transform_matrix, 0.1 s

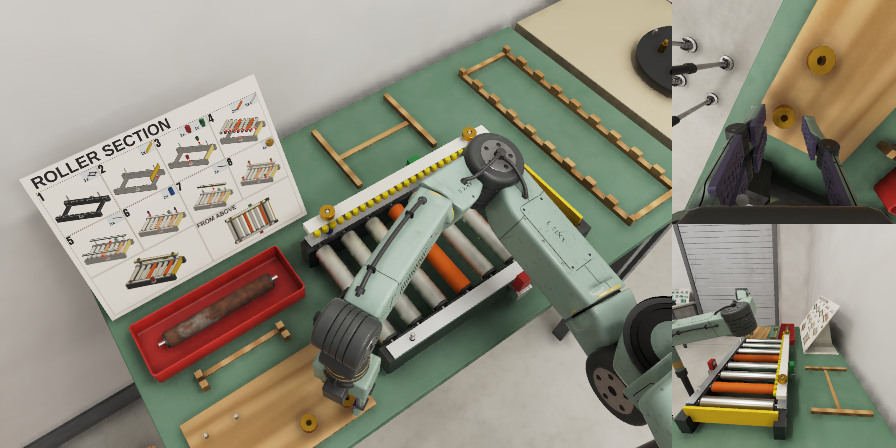R 463 336 905, 0 0 -100, 86 51 0, 38. Base. Camera 236 486 1815, 46 -29 -84, -55 -84 -2
matrix: -0.505 0.863 0.003 0.463 0.863 0.505 0.000 0.336 -0.001 0.002 -1.000 0.905; gripper: 0.038
base: 0.000 0.000 0.000

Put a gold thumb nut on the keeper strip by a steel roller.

matrix: -0.504 0.863 0.003 0.464 0.863 0.504 0.000 0.335 -0.001 0.002 -1.000 0.900
